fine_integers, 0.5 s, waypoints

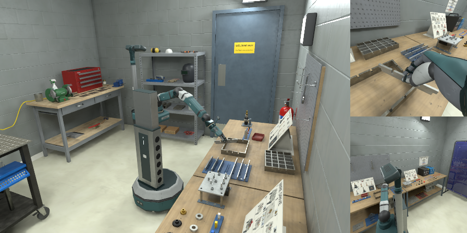R 10 -797 109, 43 -41 -80, -70 -71 0, 0, tips 16 39 124, 21 55 126, 4 54 125. Base. Camera -1555 -1602 900, 72 61 -32, 64 -77 -3
974,-79657,10909,25733,-10506,8479,16,1565,3905,12442,2082,5455,12578,360,5387,12496,0,0,0

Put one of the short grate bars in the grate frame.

1003,-79650,10967,25737,-10493,8490,0,1996,5604,11826,1990,4133,12048,435,4896,12224,15818,-1198,-1591
